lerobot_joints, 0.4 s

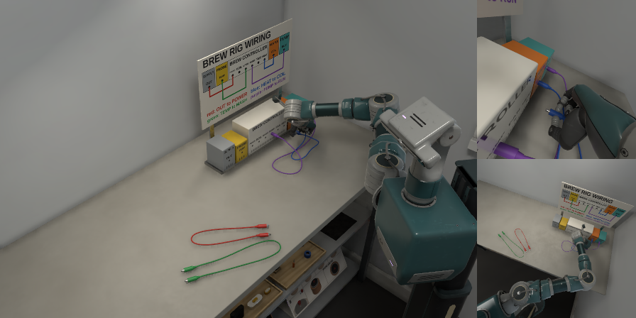R joints 88 114 -102 86 -127 84 -52, 157 -763 40, 14 -20 -97, -81 -59 0, 2, tips 18 34 106, 18 57 108, 7 45 63, -10 43 56, -22 41 51. Torso joints 657. Base. Camera 571 789 1161, -9 -78 -62, -99 12 -1
{"j1.pos": 87.6, "j2.pos": 113.7, "j3.pos": -102.4, "j4.pos": 86.3, "j5.pos": -127.5, "j6.pos": 84.0, "j7.pos": -51.6, "grip.pos": 2, "thumb_x.pos": 18.0, "thumb_y.pos": 34.4, "thumb_z.pos": 106.2, "index_x.pos": 18.4, "index_y.pos": 56.6, "index_z.pos": 108.1, "middle_x.pos": 6.7, "middle_y.pos": 45.3, "middle_z.pos": 62.5, "ring_x.pos": -9.8, "ring_y.pos": 43.0, "ring_z.pos": 55.6, "little_x.pos": -21.7, "little_y.pos": 41.5, "little_z.pos": 51.0, "t1.pos": 656.5, "forward.pos": 0.0, "left.pos": 0.0, "turn_left.pos": 0.0}

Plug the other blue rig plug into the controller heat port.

{"j1.pos": 87.5, "j2.pos": 108.7, "j3.pos": -101.9, "j4.pos": 78.0, "j5.pos": -126.2, "j6.pos": 82.1, "j7.pos": -55.2, "grip.pos": 0, "thumb_x.pos": 18.8, "thumb_y.pos": 40.9, "thumb_z.pos": 103.8, "index_x.pos": 19.5, "index_y.pos": 50.4, "index_z.pos": 104.8, "middle_x.pos": 6.8, "middle_y.pos": 45.3, "middle_z.pos": 62.5, "ring_x.pos": -10.0, "ring_y.pos": 42.8, "ring_z.pos": 55.6, "little_x.pos": -21.3, "little_y.pos": 41.5, "little_z.pos": 51.1, "t1.pos": 654.4, "forward.pos": 0.1, "left.pos": -0.2, "turn_left.pos": 0.0}
